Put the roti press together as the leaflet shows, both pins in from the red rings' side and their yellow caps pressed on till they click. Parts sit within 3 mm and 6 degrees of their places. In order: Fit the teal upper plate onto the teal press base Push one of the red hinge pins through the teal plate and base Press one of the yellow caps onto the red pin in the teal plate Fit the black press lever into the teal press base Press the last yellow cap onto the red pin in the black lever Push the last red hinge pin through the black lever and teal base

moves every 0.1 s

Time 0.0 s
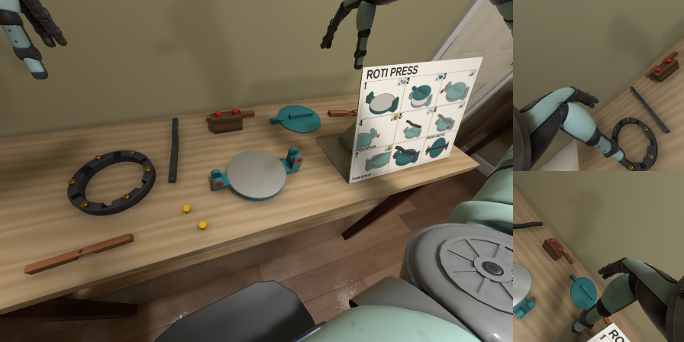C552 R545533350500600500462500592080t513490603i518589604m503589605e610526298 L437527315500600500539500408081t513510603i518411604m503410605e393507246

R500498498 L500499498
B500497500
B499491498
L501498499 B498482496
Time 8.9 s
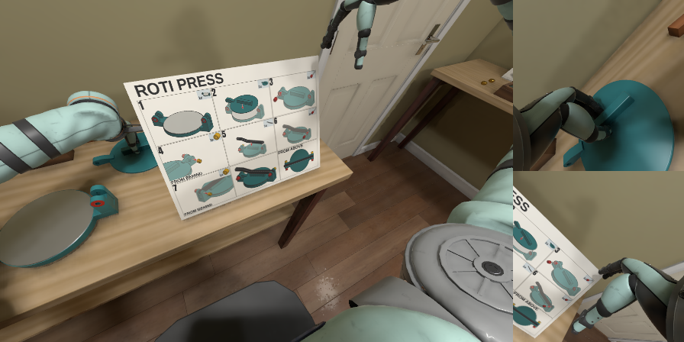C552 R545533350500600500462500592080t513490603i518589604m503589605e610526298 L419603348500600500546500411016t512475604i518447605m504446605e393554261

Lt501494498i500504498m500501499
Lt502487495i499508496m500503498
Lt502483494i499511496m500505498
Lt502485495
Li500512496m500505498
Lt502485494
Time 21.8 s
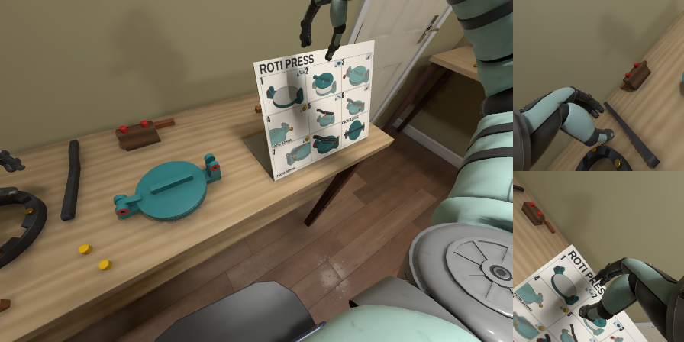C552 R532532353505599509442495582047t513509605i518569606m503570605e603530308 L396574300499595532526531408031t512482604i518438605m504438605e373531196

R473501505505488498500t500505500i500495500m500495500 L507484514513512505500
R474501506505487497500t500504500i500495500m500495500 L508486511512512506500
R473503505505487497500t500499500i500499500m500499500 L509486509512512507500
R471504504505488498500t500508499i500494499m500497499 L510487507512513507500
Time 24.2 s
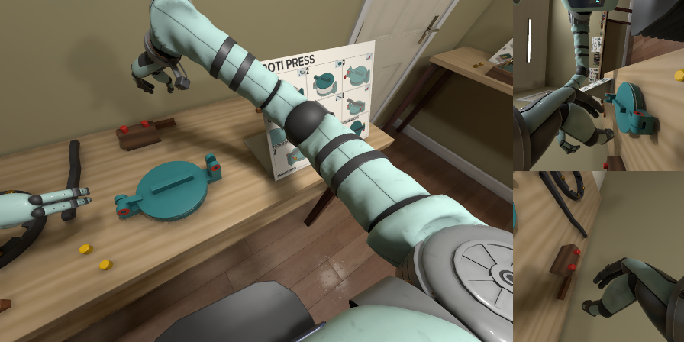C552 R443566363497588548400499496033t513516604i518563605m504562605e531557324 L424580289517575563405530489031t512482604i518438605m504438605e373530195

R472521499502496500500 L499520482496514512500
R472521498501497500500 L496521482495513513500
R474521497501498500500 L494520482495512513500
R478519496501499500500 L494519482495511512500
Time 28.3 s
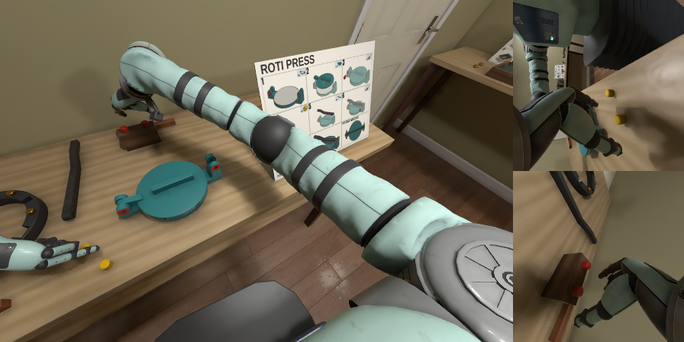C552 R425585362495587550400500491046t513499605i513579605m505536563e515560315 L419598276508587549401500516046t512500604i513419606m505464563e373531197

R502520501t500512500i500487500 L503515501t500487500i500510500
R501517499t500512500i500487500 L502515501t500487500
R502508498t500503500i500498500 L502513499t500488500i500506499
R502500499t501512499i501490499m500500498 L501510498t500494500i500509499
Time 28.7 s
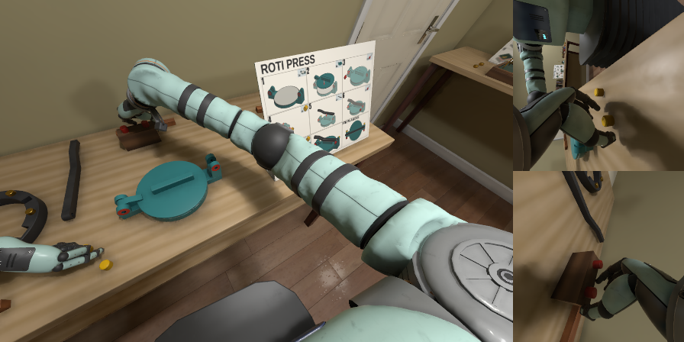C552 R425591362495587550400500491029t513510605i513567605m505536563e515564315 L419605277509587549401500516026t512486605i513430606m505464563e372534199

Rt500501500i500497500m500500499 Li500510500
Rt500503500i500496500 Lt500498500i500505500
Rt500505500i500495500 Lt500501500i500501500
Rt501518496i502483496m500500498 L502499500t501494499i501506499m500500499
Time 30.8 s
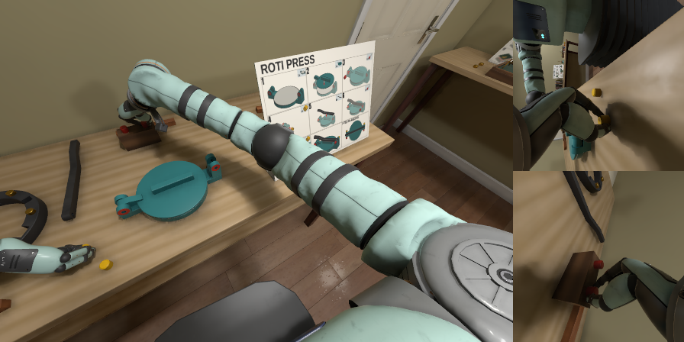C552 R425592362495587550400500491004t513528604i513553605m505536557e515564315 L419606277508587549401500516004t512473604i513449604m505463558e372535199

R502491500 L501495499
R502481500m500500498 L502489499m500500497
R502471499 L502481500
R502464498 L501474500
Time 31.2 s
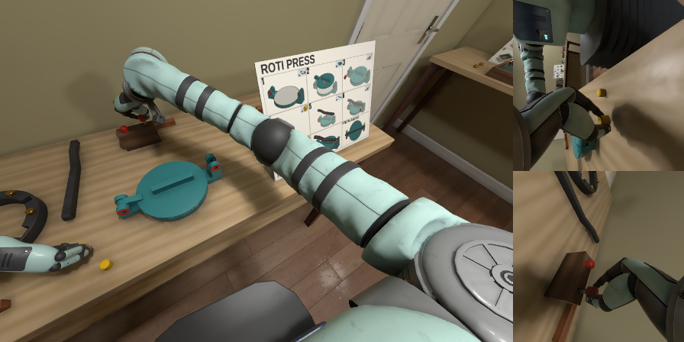C552 R425585362495587550400500491004t513528604i513553605m505537554e515561315 L419602277508587549401500516004t513473604i513449604m505463555e372533198

R502465495502498499500t501515495m500501498 L501471501498500500500
R504472490505495497500 L499470505495499499500m500499499
R505482485507492495500 L497476509491498498500
R505493480509490493500 L496486511488497498500
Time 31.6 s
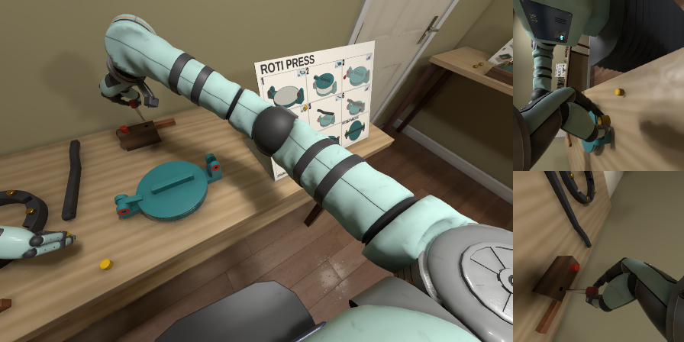C552 R425573358495583555402505483005t513528604i513553605m505537553e515556317 L418590279509590542401503515004t512473604i513449604m505463553e373530199

R506499478510488492500 L496493512487496499500
R506501478511487492500 L496495512488496499500
R507502477511488492500 L497495512488496499500
R508503476510488492500 L497495511487496499500
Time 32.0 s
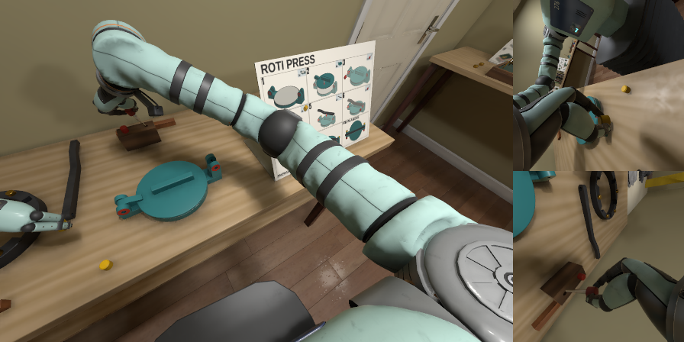C552 R428573349493574567408521468005t513528604i513553605m505537553e519559318 L416588283509597524401507508004t512473604i513449604m505462553e372532208

R508503477510488491500 L498496511488495499500
R507503478510487491500 L499497510488495499500
R506503477510487492500 L499497510488496500500e502500524
R506503477511488492500 L499497509487496500500e503499524
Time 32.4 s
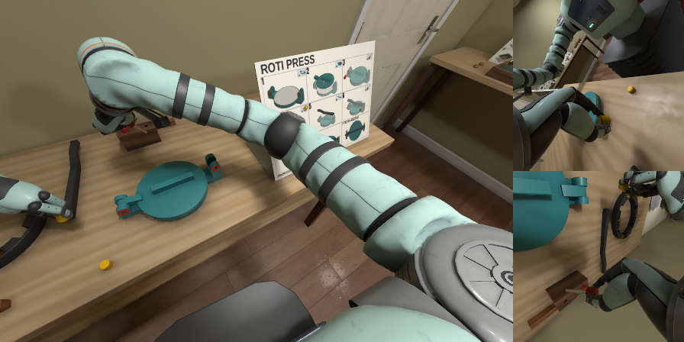C552 R430575339488563577419539456005t513528604i513553605m505537553e521560319 L414588288509599505400509499004t512473604i513449604m505462553e373533218

R507502478511488492500 L500497509488495500500
R507502479510488492500 L500498510488495500500
R507502479510488491500 L500498510488495500500
R507503478510487491500 L500498509488495501500
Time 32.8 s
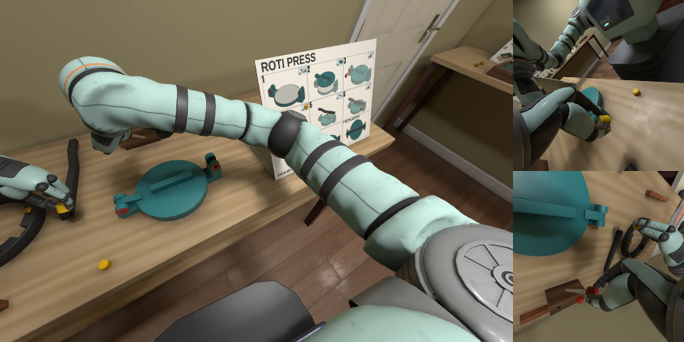C552 R432576329480551584434557450005t513528604i513553605m505537553e522560319 L414586291510599486401509490004t512473604i513449604m505462553e375532227

R507503478510488492500 L501498509488496501500
R507503478510488492500 L502499510488495501500
R507503479510488492500 L502499510488495501500
R508504479511488492500 L503499509488495501500
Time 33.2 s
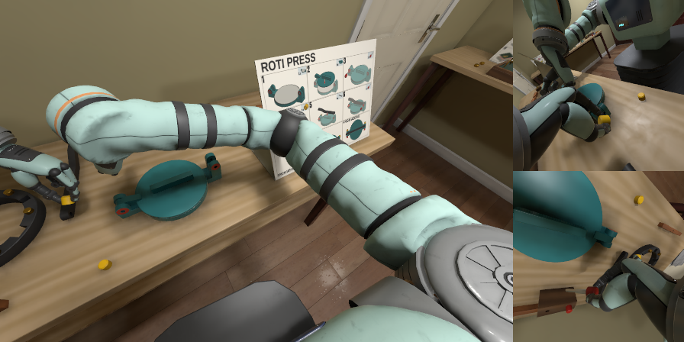C552 R434577320470540586452572449005t513528604i513553605m505537553e521559319 L414586296511594468402505482004t512473604i513449604m505462553e378533237

R508504479511488492500 L503500509488495501500
R507504479510488492500 L503500509488495501500
R506505479510488491500 L503500509488494502500
R507505479510488491500 L504500509488494502500
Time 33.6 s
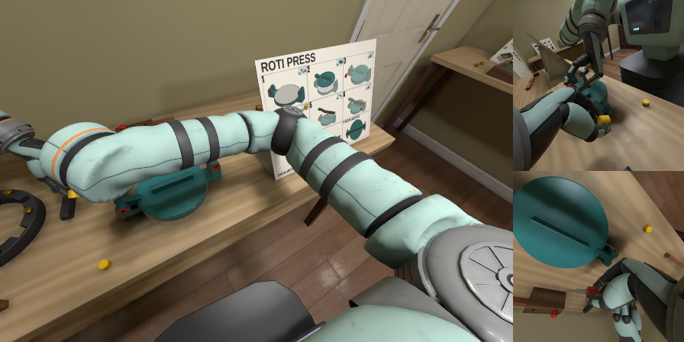C552 R436580311458531585472585456005t513528604i513553605m505537553e520557318 L415586299512587452404499473004t512473604i513449604m505462553e382535245

R508504479510487492500 L504500509488494502500
R508504479511487492500 L505500509489495502500
R508504479511488492500 L505501509489495502500
R507505480510488492500 L505501509489494502500
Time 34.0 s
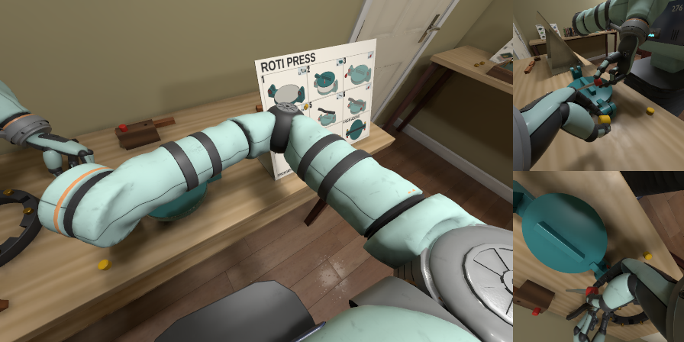C552 R439582301444523580491594467005t513528604i513553605m505537553e518555318 L416587303515577437406490466004t512473604i513449604m505462553e387537254

R507506480510488492500 L506501508489493502500
R508506480511488492500 L507501508489494502500
R508505480511488492500 L508502509488494503500
R507505480510488492500 L508502509488493503500
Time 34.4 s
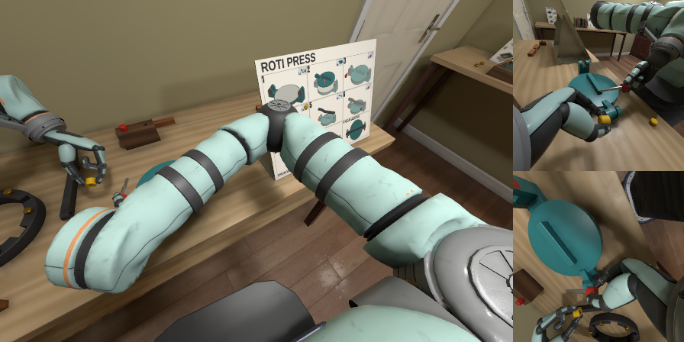C552 R441585292432518572508598483005t513528604i513553605m505537553e514553316 L419588308519565426411480459004t512473604i513449604m505462553e394540261

R507505480510488492500e492499493 L508502509489493502500
R507505479511488492500e492499493 L508503508490493502500
R507506479510488492500 L509505507490494502500
R507507479510488492500 L509509505491494502500
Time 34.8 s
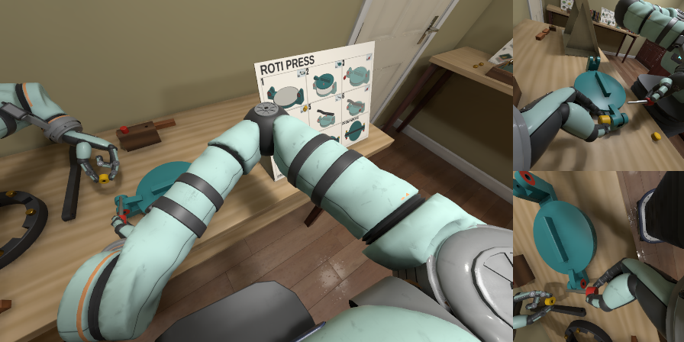C552 R443589283422516560522598502005t513528604i513553605m505537553e510552313 L421591312526552419416471454004t512473604i513449604m505462553e402546269

R505511484509489493500 L508512502494495502500
R502517489507492494500 L507517497497498501500
R500521495505495496500 L506517494499499501500
R498520501 L505513494
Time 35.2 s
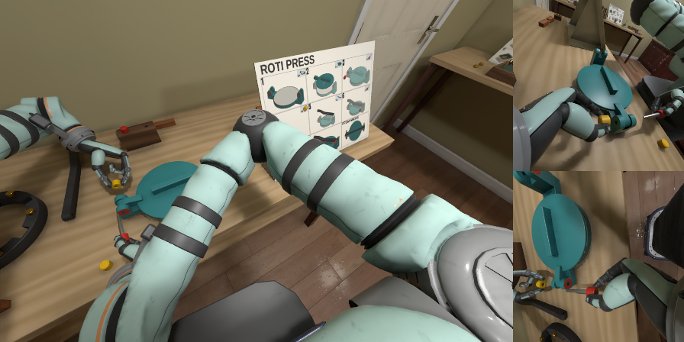C552 R444597278416517552529594517005t513528604i513553605m505537553e506555310 L424598312529547417419466453004t512472604i513449604m505462553e404551270

R499513502500499499500 L504507495500500500500
R501504501e504509502 L503501497
hold
hold
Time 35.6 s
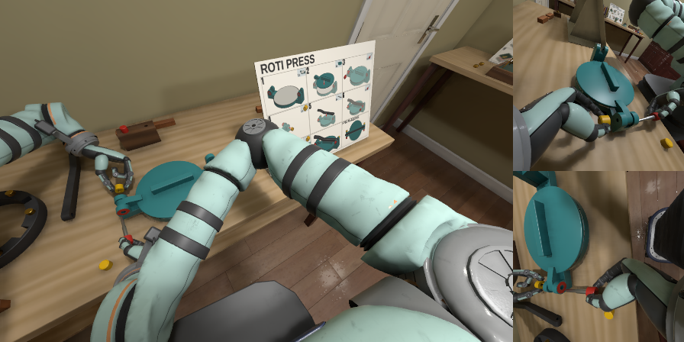C552 R443601279416518551530594517005t513528604i513553605m505537553e507558310 L424600311529547417419466453004t512472604i513449604m505462553e403551269

hold
hold
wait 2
L502499496
hold
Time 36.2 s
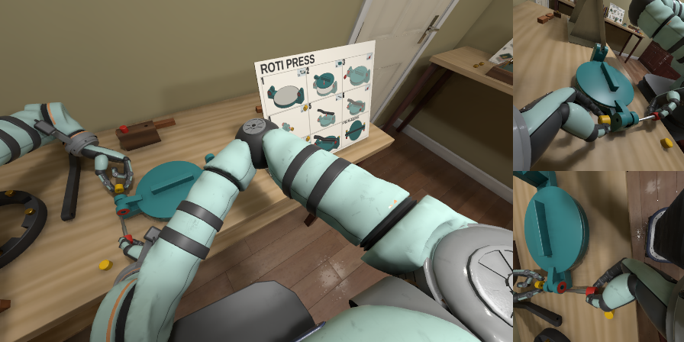C552 R443600279416518551530594517005t513528604i513553605m505537553e507558310 L424600311529547417419466453004t512472604i513449604m505462553e402551269

Rt500515495i503484494 L502498497
hold
hold
R502498501500502501500
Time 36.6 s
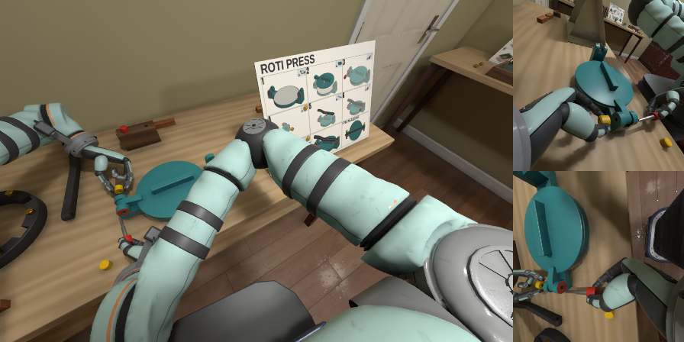C552 R443600279416518551530594517004t511528604i513552605m505537553e507558310 L424600311529547417419466453004t512472604i513449604m505462553e402551268

R501497503500504500500 L503499497501499501500
R500497505499504499500
R498498506499503500500
R496498510 L502498498501499500500
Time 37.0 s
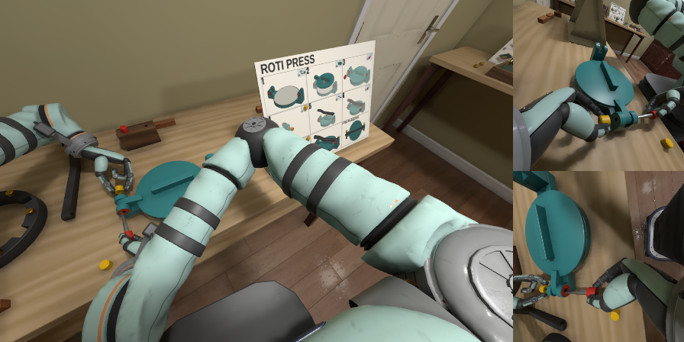C552 R442600282419518555531594515004t511528604i514552605m505537553e507558310 L425600311529548417419466452004t512472604i513449604m505462553e401551268

R495498514t503515495 L502498498501499501500
R493498516
R491498517 L502498497
R492498516 L502499497501499500500
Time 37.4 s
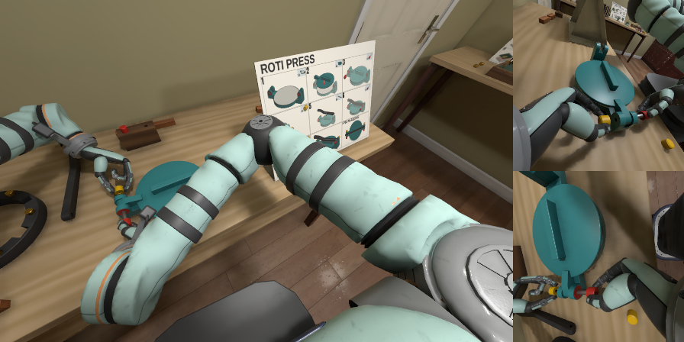C552 R439600289419518555531594514005t511528604i514552605m505537553e510558312 L425600310530549418420466451004t512472604i513449604m505462553e399550266

R493498515
R496498508
R500498502
R502498500t504515495
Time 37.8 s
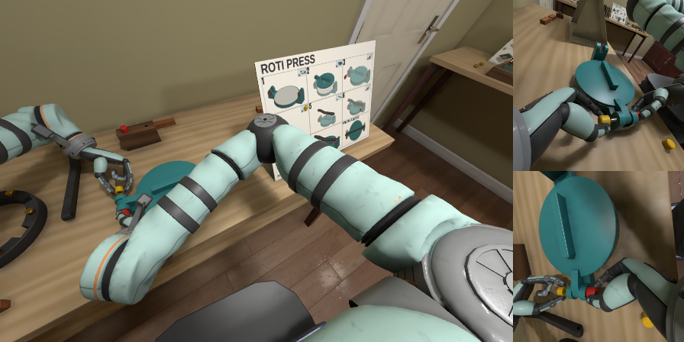C552 R436600293419518555531594514005t511528604i513552605m505537553e512558313 L425601310530549419420466450004t512472604i513449604m505462553e399550266

hold
hold
L504498496501500501500
L506498494
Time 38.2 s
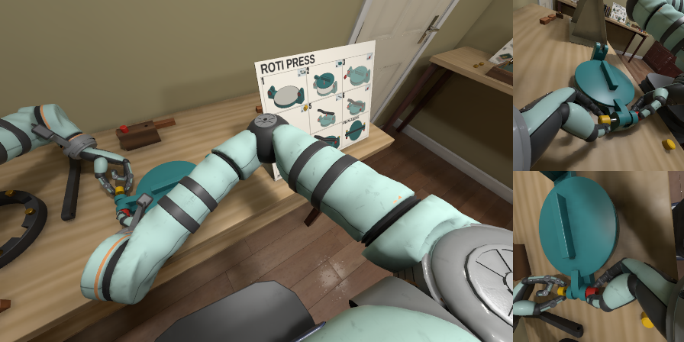C552 R436600293419518555531594515005t512528604i513552605m505537553e512558313 L425601310530550419421466450004t512472604i513449604m505462553e398549265

R501498499 L506497493
L505498492
R501498500 L505498493t503486496m500500499
L506498494
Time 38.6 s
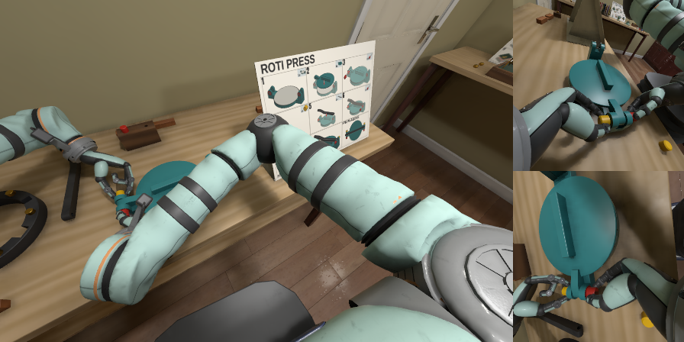C552 R436600293419518555531594515005t512528604i513552605m505537553e512558313 L427600307530551419421466449004t512472604i513449604m505462553e395548262

hold
hold
Rt503512496i501488496 Lt502490497i501509497
R502496498t501504499i500496499 L501497500t501496499i501503499
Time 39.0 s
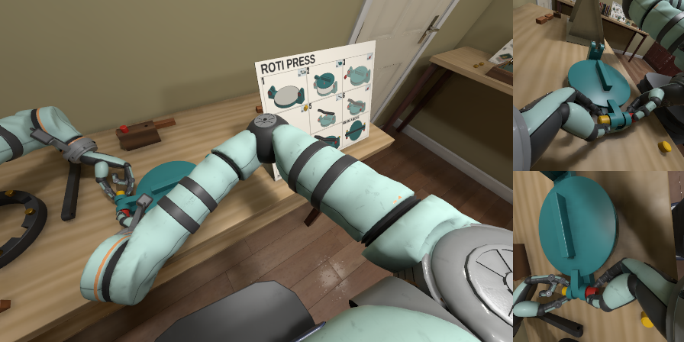C552 R436600293419518555531594514005t512528604i513552605m505537553e512558313 L427600306530551419421466449004t512473604i513449604m505462552e394548262

R506492492t500499500i500501500 L497493506t500501500i500499500
R510486486t500498500 L494487513t500501500i500499500
R510475485t500496500i501500499 L494474515t500502500i500500499
R507469488t500494500i501504500m500500502e496481499 L496466511501501501500t500506500i500495500m500501503
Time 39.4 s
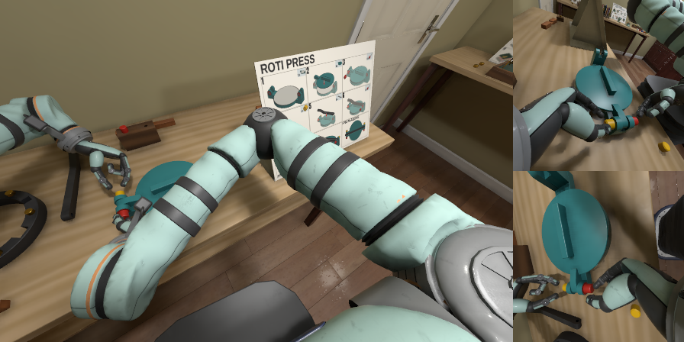C552 R439594288419518555531594515007t512526604i513554605m505537553e510553313 L425594312530550419421466449006t512474604i513447604m505462552e399546266

R505471491t500490500i500509500m500500505e497483500 L495472504505506501500t500509501i500493501m500501506
R504478494m500498506e499486500 L494484498509512500500i499493501m500501507
R502488498m500499506e500493500 L494494495510514500500m500500505
Rt501497500m500500505e501499501 L494500494511514501500i500498500m500500504
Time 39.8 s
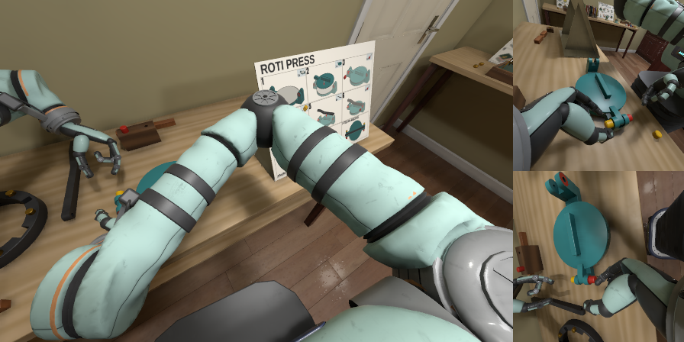C552 R440585286419518555531594515019t512517604i513562605m505536559e509547313 L421587313518560422414471458018t512482605i512440605m505464559e401541268

R502498499 L494504494511515501500m500500502
L494503495510516500500m500500502
Rm500500501 L494502496510516500500
L494502496510515500500
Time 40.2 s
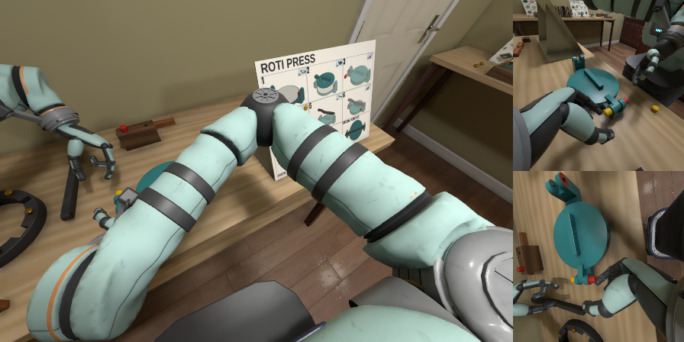C552 R441584286419518555531594515021t513516604i513563605m505537562e509546312 L417589311501572431406477475019t512483605i513439605m505464562e400539267

L494503495509515500500
L493503495509516500500
L493502497508516500500
L493502498508516500500
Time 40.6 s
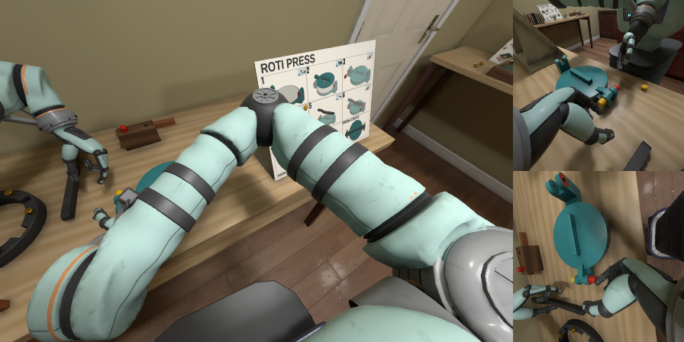C552 R441584286419518555531594515021t513516604i513563605m505536562e509546313 L412592311486581443402480496019t512483605i513439605m505464562e400537266

L493502498508517499500
L493501497507517499500
L493501498507516499500
L493500499506517499500
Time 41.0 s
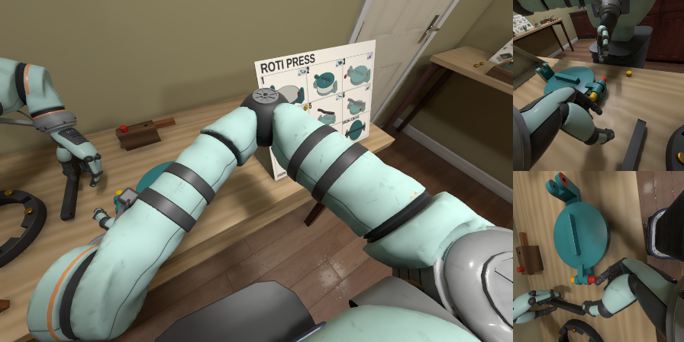C552 R440584286419518555531594515021t513516604i513563605m505536562e509546313 L408593311475587458404481518019t512483605i513439605m505464562e399535266

L493500499506517499500
L494501499506517499500
L494501500505517499500
L494500500505517499500
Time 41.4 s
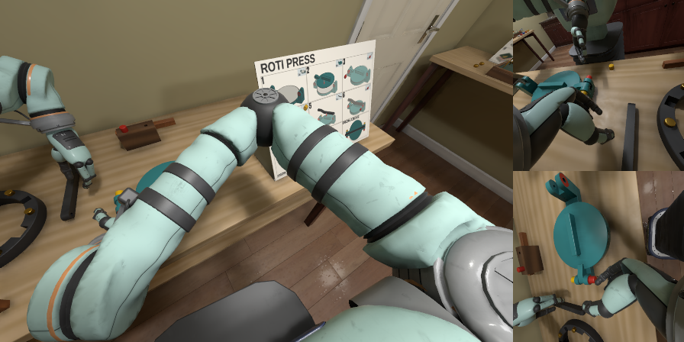C552 R440584286419518555531594515021t513516604i513563605m505536562e509546313 L404595311468591474411480542019t512483605i513439605m505464562e400533265

L494500500505517499500
L494500500504518499500
L494500501504518499500
L495500501503518499500
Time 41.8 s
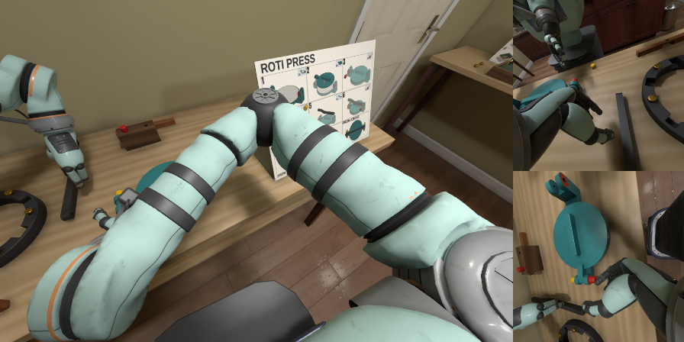C552 R440584286419518555531594515021t513516604i513563605m505536562e509546313 L400596313465593490425479563019t512483605i513439605m505464562e399531265

L495499501503518499500
L495498501503517498500
L495499501502517498500
L496499501502518499500
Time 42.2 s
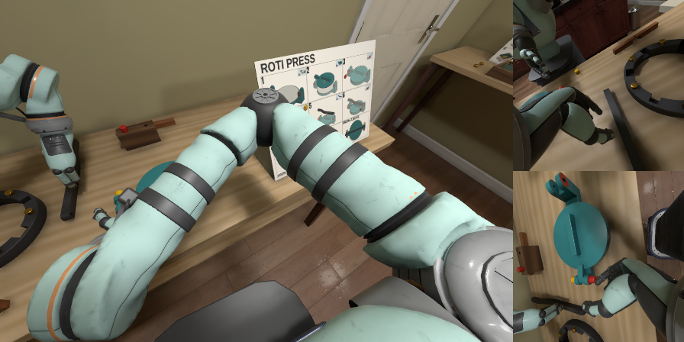C552 R440584286419518555531594515021t513516604i513563605m505536562e509546313 L397596314466594503445478580019t512483605i513439605m505464562e400529264

L496498501501518499500
L496498501501518499500
L497498502501518499500
L497498502500518499500
